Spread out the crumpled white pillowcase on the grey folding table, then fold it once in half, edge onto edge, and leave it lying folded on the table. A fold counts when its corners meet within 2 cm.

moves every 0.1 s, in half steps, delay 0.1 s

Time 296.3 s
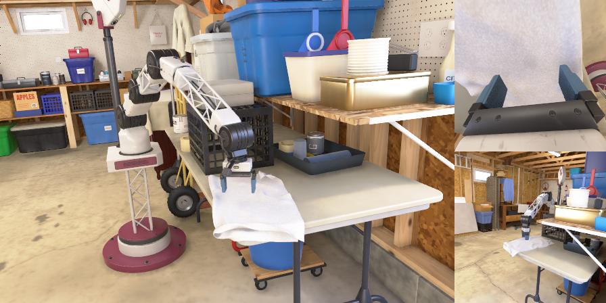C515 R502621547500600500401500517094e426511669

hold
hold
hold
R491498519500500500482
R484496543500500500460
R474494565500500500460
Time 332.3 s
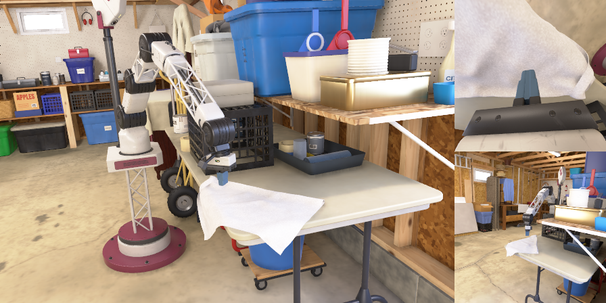C515 R488619567501600500410501544000e417488682

R495498523501494502500
hold
R501502502
hold
hold
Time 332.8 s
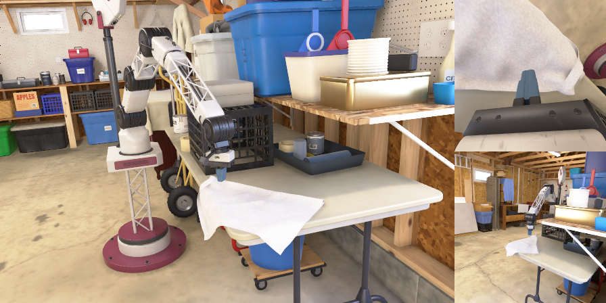C515 R487619571500600500409500540000e417486684

hold
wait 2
R496504514501506502510
R492510528503514503508
R488514542504520505500
R485516553504524507508
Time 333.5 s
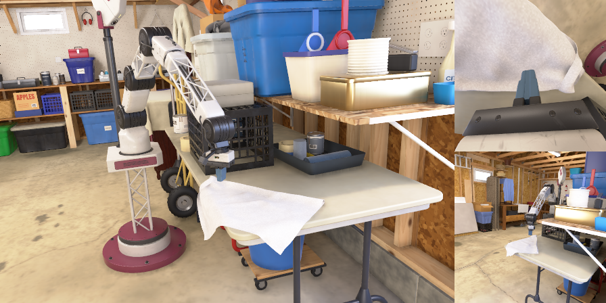C515 R486620575499600501412498547007e417484686

R486516557504526507500
R486518555504526507504
R488520542504520505500
R491524526503512503500
R496528514501506502500
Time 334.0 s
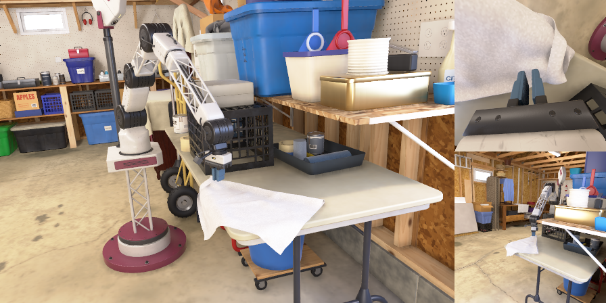C515 R483625588494600506424492564010e417481690

R497530505
R499532503
R500528500
R500518500
R500506500500500500512
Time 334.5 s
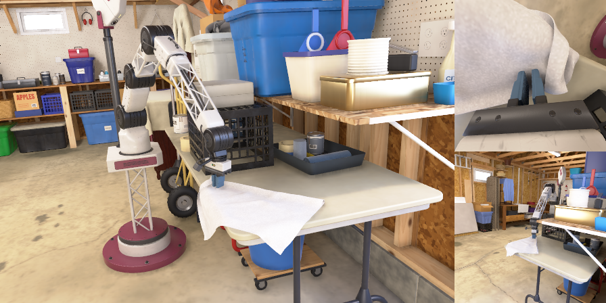C515 R483633589493600506425491565010e419484688

R495504504
R492504507500500500523
R490504509
R488502510500500500533
R488504510
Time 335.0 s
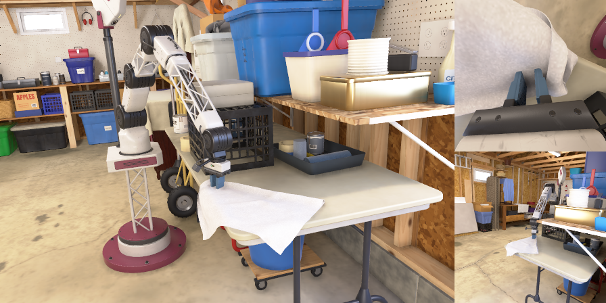C515 R481632591494600506425492565033e418483689

R490504509500500500516
R490504509
R488504510503500501512
R488504510
R488504510501500502513
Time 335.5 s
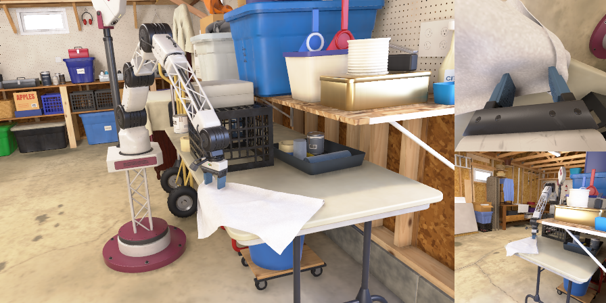C515 R478632593494600506425492565066e416481690

R488504508
R488504508501500502513
R488504510
R490504509
R492504507
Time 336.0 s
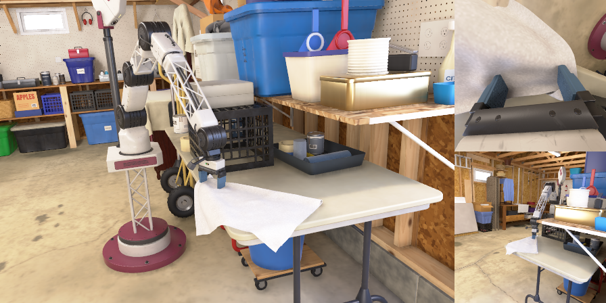C515 R476632595494600505425492565090e415479691

hold
hold
R498500501
R498482501
R501462497502500499490
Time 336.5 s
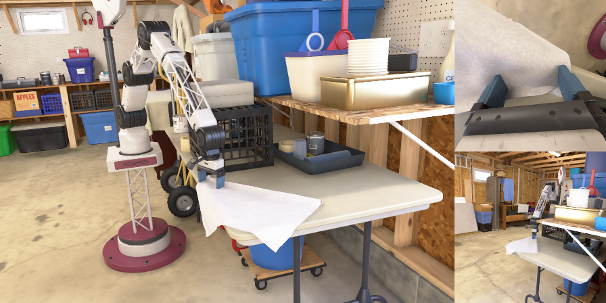C515 R475632596494600505425492565090e414478692

R513448488499496498490
R525452473497488497460
R543464455496480495460
R554478443496476493460
R549488449496478493460
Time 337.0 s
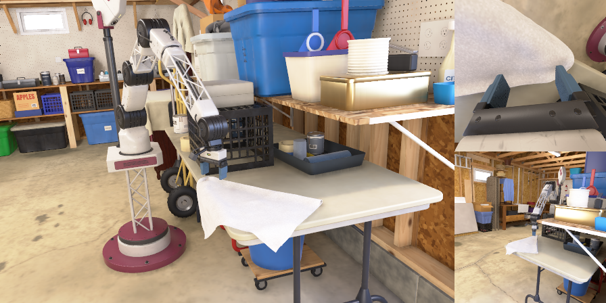C515 R482620588496600503418495557068e416478692

R536490461496484493460
R521496479496492495460
R508496491497498499468
hold
hold
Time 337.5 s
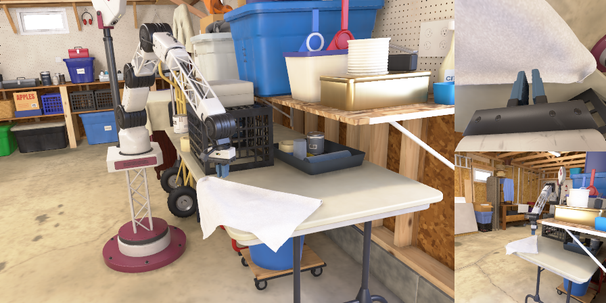C515 R488619581500600500413500549000e417481690

hold
hold
hold
R501518497
R503536495
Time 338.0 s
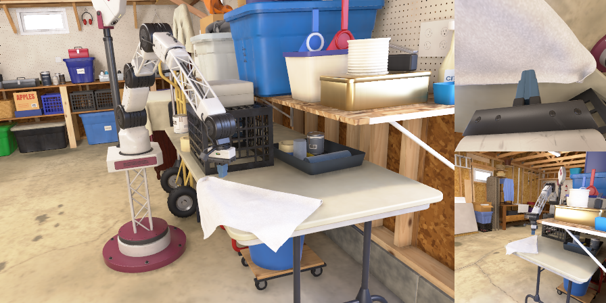C515 R488619581500600500413500549000e417481690

R502546493
R502542493
R501536496
R499530498
R500526500
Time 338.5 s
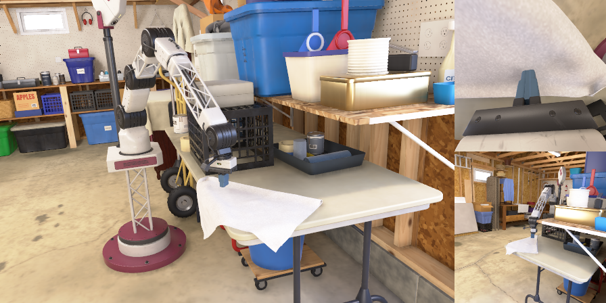C515 R489629580500600500413500549000e420487686

R500524500
R500514500
R503506501
R516506510503504497500
R531504520505510496500
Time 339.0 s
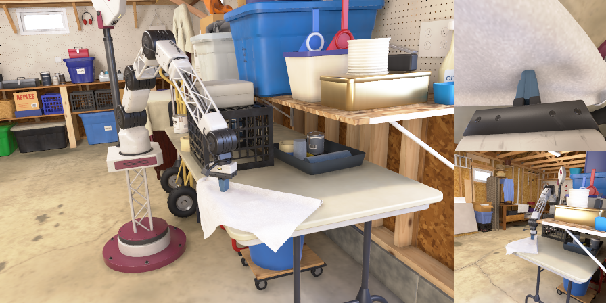C515 R489633580500600500413500549000e421489685

R544504526507514496500
R551504530507516496500
R554504531510518497500
R553504529510518497500
R553504528509518495500
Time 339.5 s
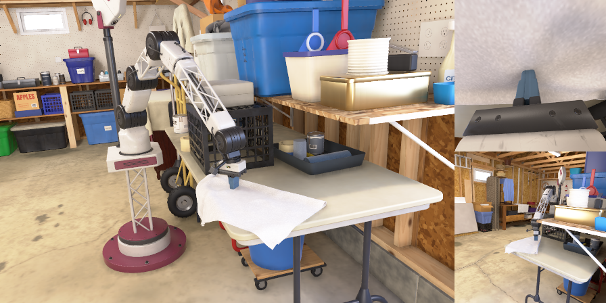C515 R502633587504600506421499561000e427491687

R555502527509518495500
R555502527510516497500
R556502524510516497500
R557502522510516497500
R557502522511518496500
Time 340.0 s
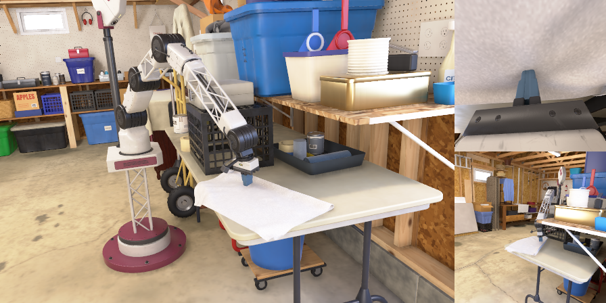C515 R516632593508599513432496573000e433495688

R557502522511518496500
R557502520510516497500
R552504517508514498500
R542504514508512498500
R526504509
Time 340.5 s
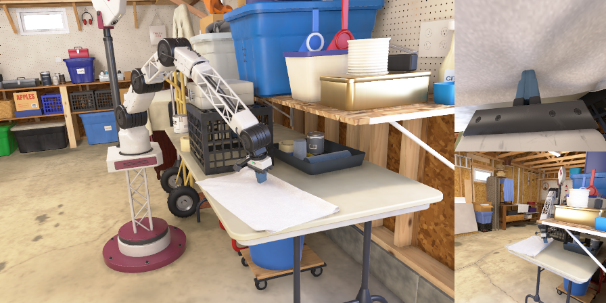C515 R530632598513597519443492582000e439500689

R509500503
R501484502
R500464500
R496450489497498499500
R488454474496492499500
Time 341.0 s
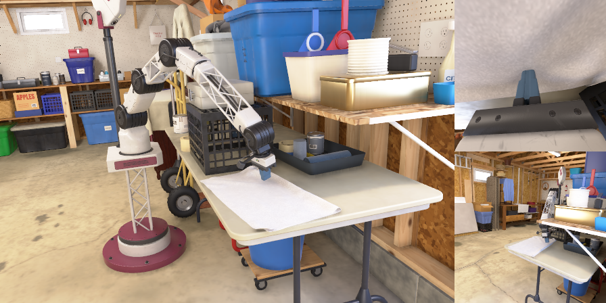C515 R532627598514597520444491583000e438497690

R478468448491482499500
R470480425487476498500
R465488415482472497500
R464488411482470497500
R463488409482470497500
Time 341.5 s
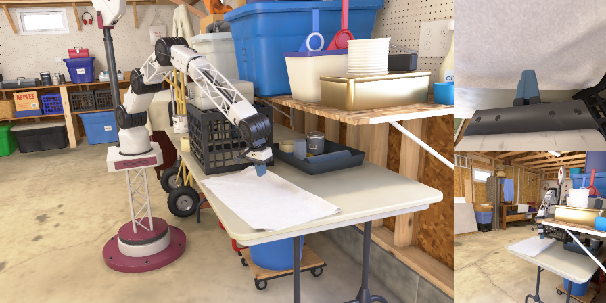C515 R525620581512599511429501570000e433499684

R466488410482470497500
R464490411480470498500
R464490411480470498500
R466488412482472497500
R468490418484474497500
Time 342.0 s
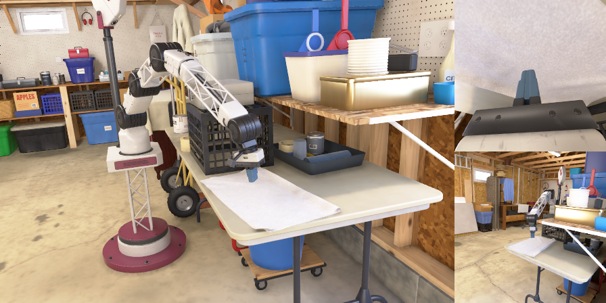C515 R515617556513599498412512546000e428506675

R476492436487478498500
R481494453489486499500
R490498476494492500500
hold
hold
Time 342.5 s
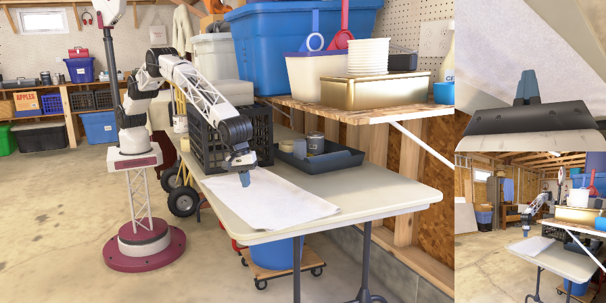C515 R510615543515599492407517531000e425509671

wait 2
R500500500
R498502494501504497510
R495504483505510494508
R489508470506518494514
R485512459510524491500
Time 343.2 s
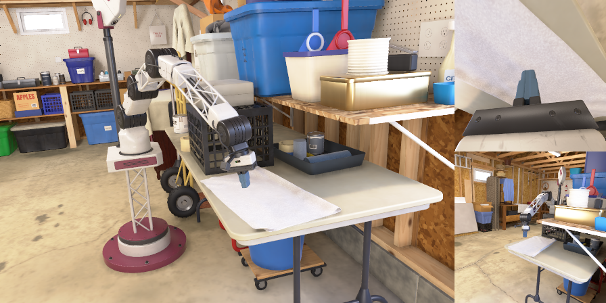C515 R509616541517598493409519537001e424512669

R483516453511528488518
R483516451511530488500
R484514450511530488524
R482514449511530488500
R482514449511530488509
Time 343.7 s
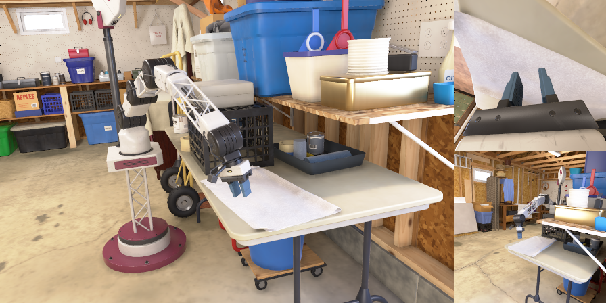C515 R504619528526597497424522562033e420524660

R484516448511530488500
R482516449509530489509
R483514451509530489500
R484512448511530488510
R482514449511530488500
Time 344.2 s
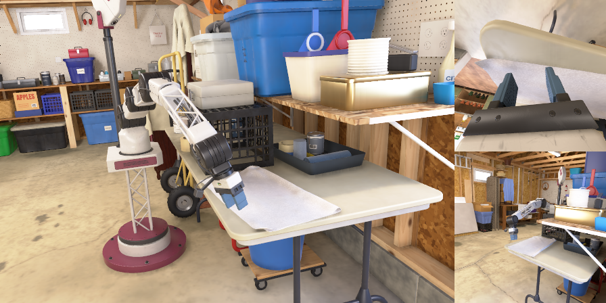C515 R500623514535594498447522582058e416540651

R482516449511530488509
R484514450510530486500
R486514454509526489504
R489510464506520492500
R493506479503512495500
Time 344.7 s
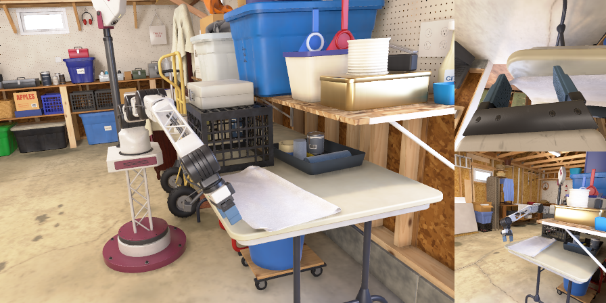C515 R495627501544590496473517595075e412557645

R497502490
hold
hold
hold
R505492511496494501494
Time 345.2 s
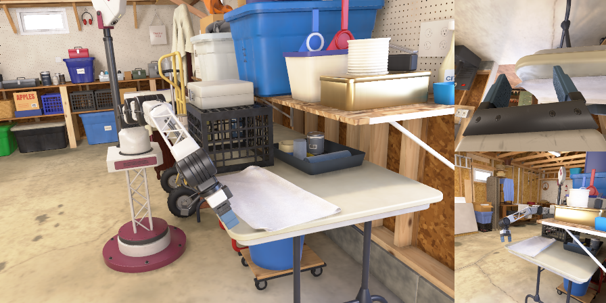C515 R494627499545589495476517596075e411558644

R510482524493488504482
R513470536491482505500
R515470541489478505477
R519472547488476508500
R520478550486474509492
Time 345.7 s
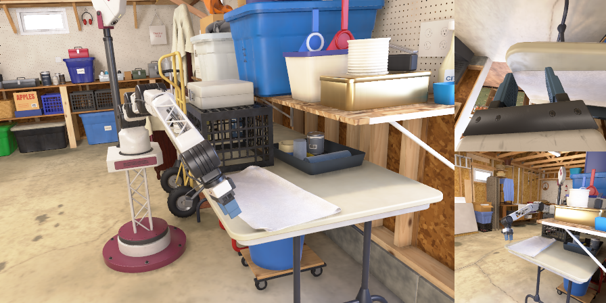C515 R498621508542590495462523589047e414540650

R524488555485472507500
R527498559487470504493
R528504563487470504500
R529510564487468506492e518444530
R531510566487468506500
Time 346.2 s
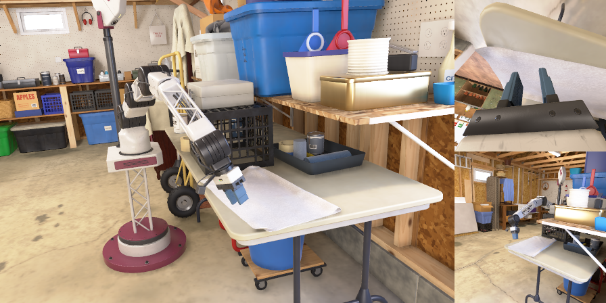C515 R505620523539592493438532572026e418523659

R529516564487468504493
R529512564487468504500
R531512566489468505493
R531512566487468506500
R530514564487470504497
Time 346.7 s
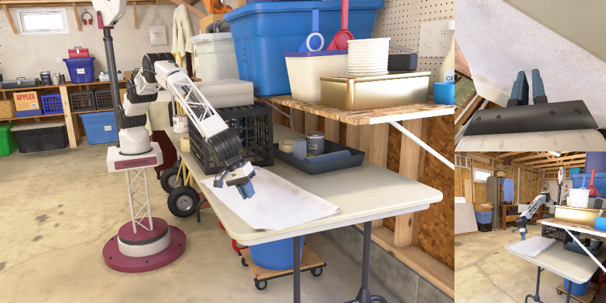C515 R513623541537593494419535546010e423512668

R530512564489470504500
R524512557489472504495
R520514544490478503500
R515514527494486502500
R507518515
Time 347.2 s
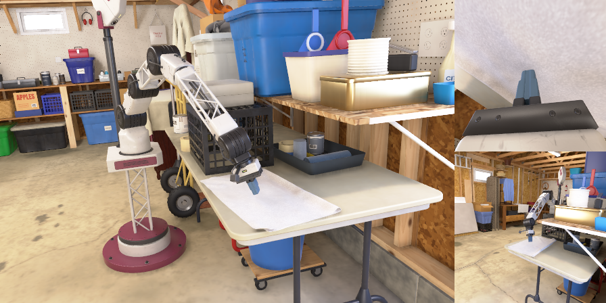C515 R520627555535593492409536521000e427507675

R505522511
R505524509
R504522505
R501514502
R501508502
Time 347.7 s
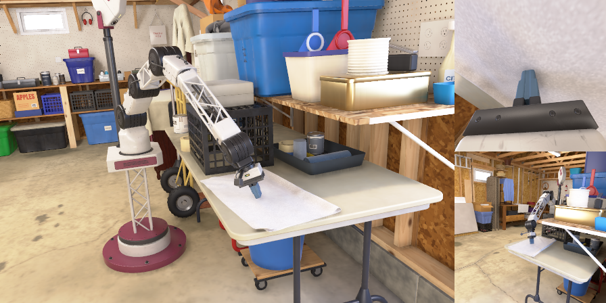C515 R521632557535593493409536520000e428508674

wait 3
R501506502
R503504501
R510502505
R520502510
R524502511
R526502511
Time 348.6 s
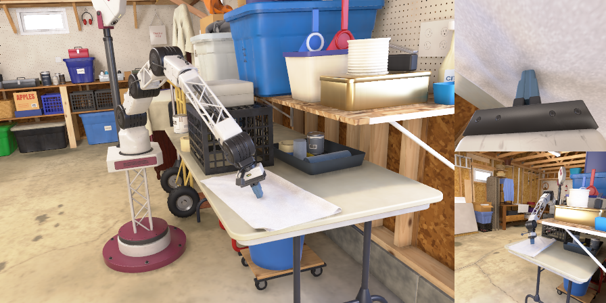C515 R524632559535593493409536520000e430509675

R524502511
R524502509
R524502509
R524500511
R524500511
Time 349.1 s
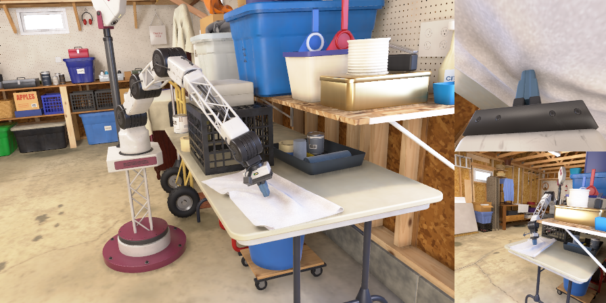C515 R530632562535593493409536520000e433510677

R524500509
R524500509
R524500511
R524500511
R521496508
